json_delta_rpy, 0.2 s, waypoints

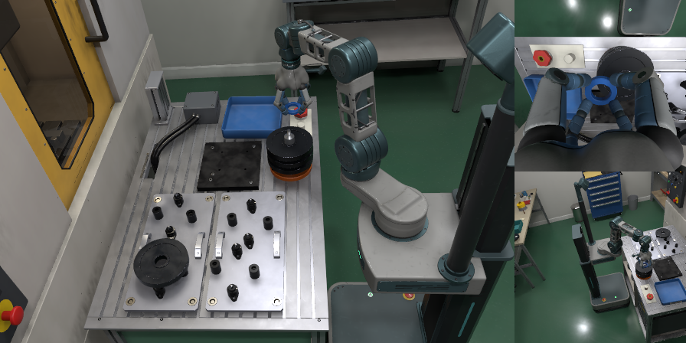R 366 -403 214, 0 0 -100, 69 72 0, 50, tips 0 -34 157, 35 0 156, 0 36 157, -34 0 157. Base. Camera 304 899 1203, 11 -70 -70, -99 -7 -9

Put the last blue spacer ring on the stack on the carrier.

{"arm": {"position": {"x": 6.3, "y": 31.5, "z": -0.9}, "rotation": {"roll": 0.3, "pitch": 0.1, "yaw": 0.1}, "grip": 0.22, "thumb": {"thumb_x": 0.0, "thumb_y": 11.3, "thumb_z": -4.3}, "index": {"index_x": -15.6, "index_y": 0.0, "index_z": -6.1}, "middle": {"middle_x": 0.0, "middle_y": -17.9, "middle_z": -6.6}, "ring": {"ring_x": 17.6, "ring_y": 0.0, "ring_z": -6.5}}}
